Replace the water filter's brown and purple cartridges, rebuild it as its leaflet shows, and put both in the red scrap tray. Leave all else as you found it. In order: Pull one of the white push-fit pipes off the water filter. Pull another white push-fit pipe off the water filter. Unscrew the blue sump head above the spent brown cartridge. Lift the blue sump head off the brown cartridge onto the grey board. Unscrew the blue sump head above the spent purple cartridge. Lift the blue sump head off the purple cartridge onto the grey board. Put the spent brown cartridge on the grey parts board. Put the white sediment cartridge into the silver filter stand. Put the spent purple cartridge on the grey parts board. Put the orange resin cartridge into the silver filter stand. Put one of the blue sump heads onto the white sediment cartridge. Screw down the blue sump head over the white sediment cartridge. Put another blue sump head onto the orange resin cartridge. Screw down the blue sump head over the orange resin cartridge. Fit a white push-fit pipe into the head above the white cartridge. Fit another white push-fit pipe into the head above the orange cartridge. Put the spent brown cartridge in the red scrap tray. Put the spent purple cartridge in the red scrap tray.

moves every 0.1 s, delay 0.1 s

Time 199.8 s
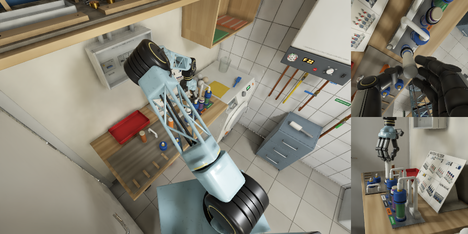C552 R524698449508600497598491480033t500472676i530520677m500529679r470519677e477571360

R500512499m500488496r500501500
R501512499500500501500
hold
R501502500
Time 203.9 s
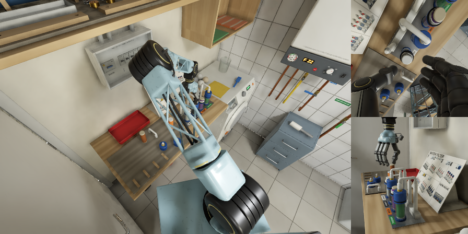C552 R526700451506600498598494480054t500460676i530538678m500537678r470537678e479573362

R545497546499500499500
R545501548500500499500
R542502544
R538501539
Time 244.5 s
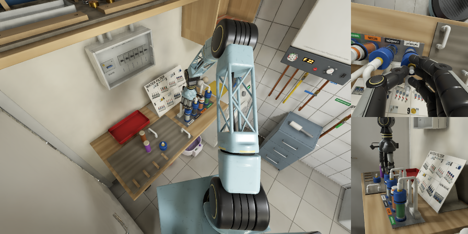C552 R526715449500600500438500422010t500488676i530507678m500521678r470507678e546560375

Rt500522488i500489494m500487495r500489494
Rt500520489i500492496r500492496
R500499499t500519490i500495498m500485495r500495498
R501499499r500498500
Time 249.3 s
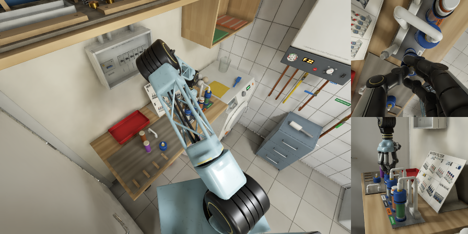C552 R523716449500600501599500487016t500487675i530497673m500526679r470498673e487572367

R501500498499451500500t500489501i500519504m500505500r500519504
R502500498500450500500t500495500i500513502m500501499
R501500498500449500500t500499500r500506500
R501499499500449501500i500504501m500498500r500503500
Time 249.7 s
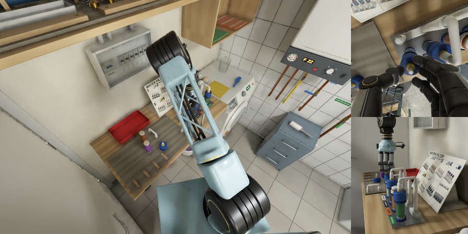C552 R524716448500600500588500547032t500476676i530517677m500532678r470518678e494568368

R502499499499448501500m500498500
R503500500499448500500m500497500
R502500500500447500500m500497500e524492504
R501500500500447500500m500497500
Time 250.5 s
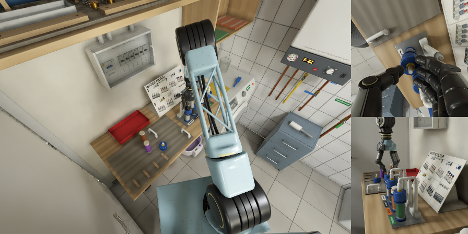C552 R525716448500600500451500587026t500476676i530521678m500525678r470521678e520559372

R502499501500444500500m500497500
R501500501500444500500e526498503
R500500501500444500500
R500500502500444501500
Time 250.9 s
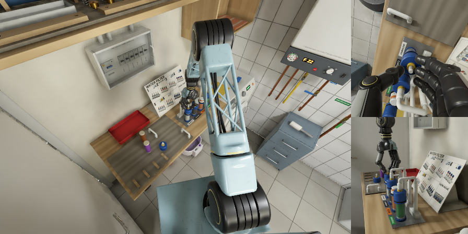C552 R526715448500600500407500536023t500476676i530521678m500522678r470521678e528558373

R500500502500444501500
R500500501500444500500
R499500501500447500500e524503502
R499500500500453500500
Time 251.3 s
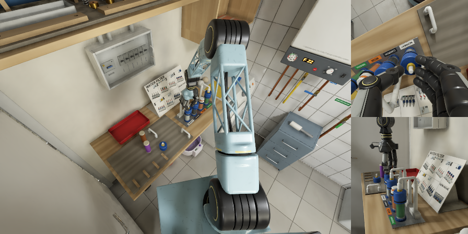C552 R525715449500600500413500450023t500476676i530521678m500522678r470521678e543559374

R500500500500464500500
R501500500500481500500
R500500500
hold
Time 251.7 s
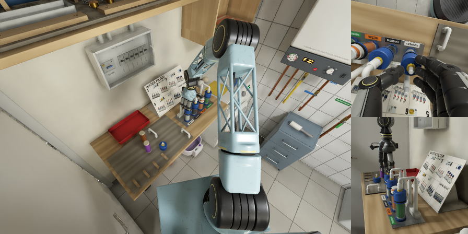C552 R526715449500600500441500419023t500476676i530521678m500522678r470521678e547560375

R499499500500500500500
hold
Ri500499500
Rt500504500i500495500m500496500r500496500
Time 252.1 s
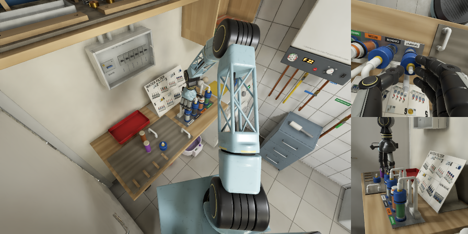C552 R525715449500600500442500419023t500476676i530521678m500522678r470521678e547560375

Rm500495500
Rt500504500i500495500r500496500
Rt500504500i500495500m500495500r500496500
Rt500504500i500495500m500501500r500496500
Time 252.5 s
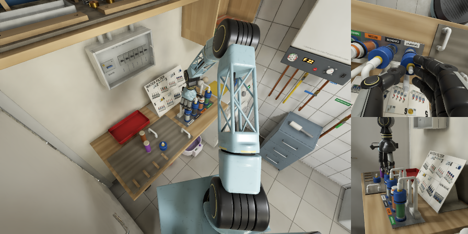C552 R525715449500600500441500419014t500480676i530515678m500518678r470517678e547560375

Rt500504500i500494500m500501500r500496500
Rt500504500i500494499r500496500
Rt500504500i500495499r500496500
Rt500504500i500497500r500496500
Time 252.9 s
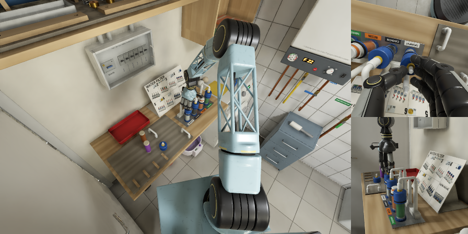C552 R526715449500600500441500419011t500485676i530508678m500519678r470512678e547560375

Rt500504500r500495500
Rt500502499m500498499r500499500
Rt500510496i500495498m500493498r500496498
Rt500518491i500491496m500488496r500492496
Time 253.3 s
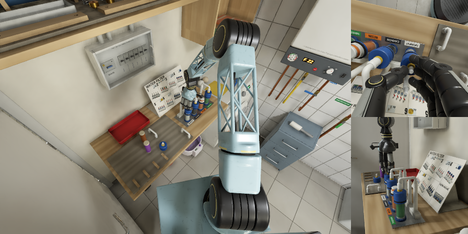C552 R526715449500600500441500419009t500487676i530507678m500519678r470509678e547560375

Rt500522488i500489494m500486495r500490495
R501500500i500493496
R501500501i500495498m500484494r500496498
R501499501t500519490i500498500m500483494
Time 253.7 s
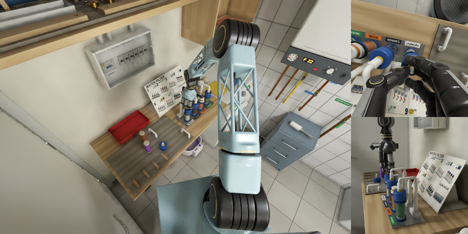C552 R526715449500600500441500419006t500490674i530496673m500520678r470499673e548560375

R501499500500501500500m500482494r500499500
R501499499500513500500t500518491
R501499499500529500500m500481494
R501499498500543500500
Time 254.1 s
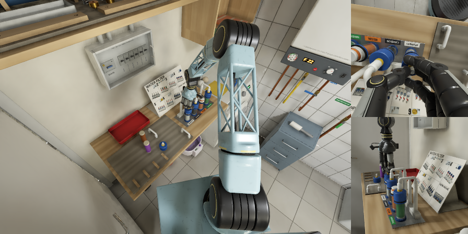C552 R526715449500600500433500426006t500491674i530495673m500521678r470498673e547560375

R501500497500552500500
R501500497500557499500
R500500497500558499500i500499500m500479493r500499500e465497496
R499500497500557499500
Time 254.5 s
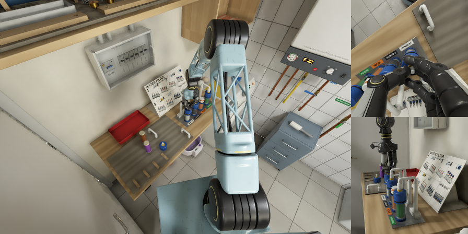C552 R527715448499600499400499490006t500492674i530495673m500521679r470498673e539559374

R498500498501557499500
R498500498500558499500
R498500499500558499500
R498500500500557499500
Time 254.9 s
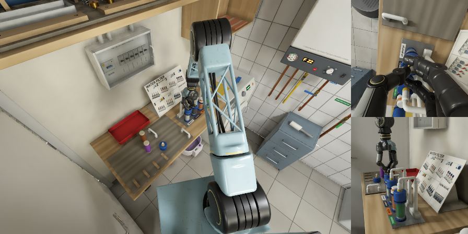C552 R526715447499600500431500573006t500492674i530494673m500520679r470497673e523559372

R497500500500555499500
R497500501500555499500e466507496
R497500502500555499500
R498500502500554499500
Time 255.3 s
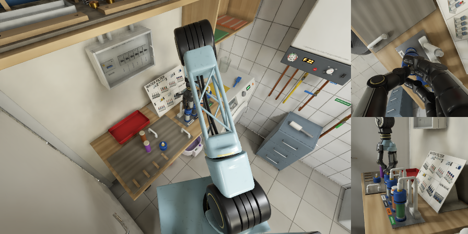C552 R525716447500600500502500600006t500491674i530494673m500520679r470497673e510561370

R498500502500553500500
R499500503500553500500
R499500503500552499500e470514496
R499500503500552499500
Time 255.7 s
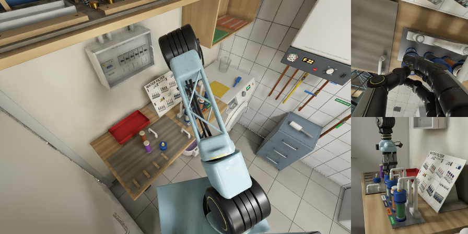C552 R524716447499600500570501572006t500491674i530494673m500520679r470497673e500565369

R500500503500551499500
R501500503500551500500
R501500503500550500500
R502500503500550499500i500499500m500479492r500499500e474519496
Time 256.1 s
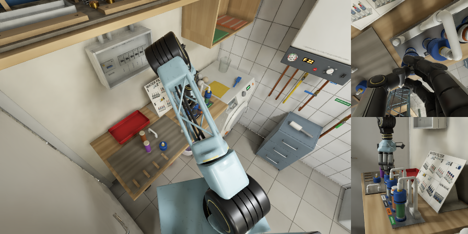C552 R523716448499600500599501517006t500491674i530494673m500520679r470497673e492569367

R502500503500549499500e471523496
R502500502500549499500
R502500502500547500500
R503500501501544500500e485515498
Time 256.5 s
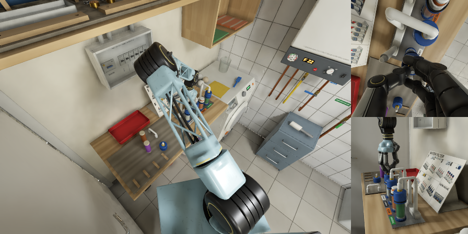C552 R523716449500600500583500444005t500491674i530493673m500520679r470496673e481578366

R503500501501537500500t500518491m500478492
R502500500500522500500
hold
hold
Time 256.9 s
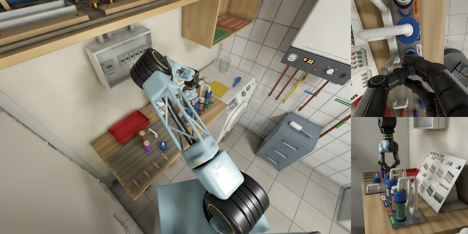C552 R524716450500600500558500419005t500492674i530493673m500521679r470496673e478581365

hold
R501500499500496500500t500512495m500485495
R501500499500490500500t500503499m500496499
R501500498500478500500t500499500m500501500
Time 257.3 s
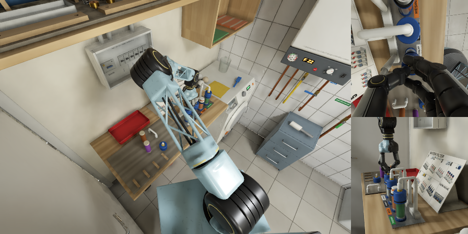C552 R524716450500600500563500422007t500491675i530493673m500521679r470496673e478581365

R501500498500467500500i500501500r500501500
R501500497500457500500t500500499i500502500m500501500r500502500e524478504
R500500497500452500500t500500499
R500500497500450500500t500498499i500505500m500504500r500504500
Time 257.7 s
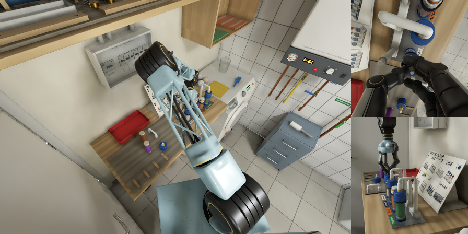C552 R524716449500600500594500466011t500488675i530495673m500522679r470497673e486574367

R500500497499450500500t500493500i500514503m500506500r500514503
R500500497499450500500t500488500i500522504m500508499r500519504
R501499498500449501500t500489500i500520504m500505499r500518504
R502500498500449501500t500494500i500514502m500501499
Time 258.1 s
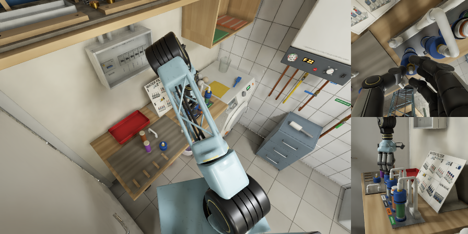C552 R524716448500600500596500527025t500480675i530511676m500529679r470512676e492569368

R502499498500448500500i500507502m500498500r500506502
R501500499499448500500e523490503
R501499500499448500500i500502501m500497500r500502501
R502500499499447501500m500497500
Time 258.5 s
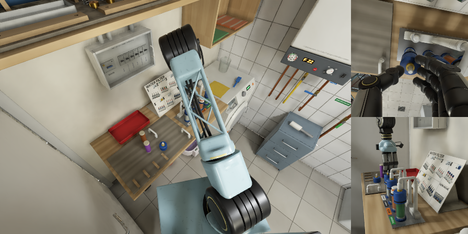C552 R524716448500600500554500584028t500476675i530521678m500528678r470520678e503563369

R503500499500446501500m500497500r500501500
R503500500500446501500m500497500
R502500500500446500500m500497500
R501500502500445500500m500497500e526496504
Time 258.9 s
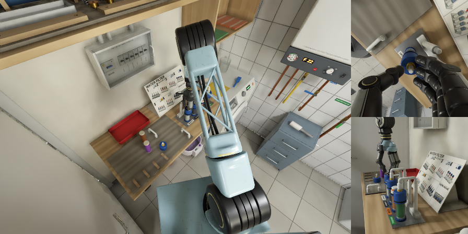C552 R525716447500600500471500596024t500476675i530521678m500524678r470521678e518560371

R501499501500444500500
R501499501500443500500
R502500501500443500500
R501500502499443500500
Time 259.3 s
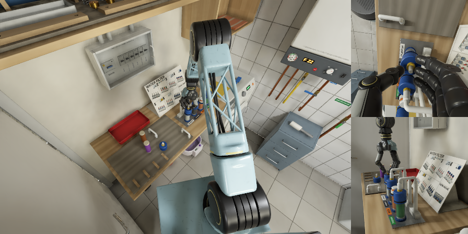C552 R526716448500600501411500546022t500476675i530521678m500522678r470521678e529558373

R500500502499444500500
R499500501500444501500e527502503
R500500500500444501500
R500500501500444500500
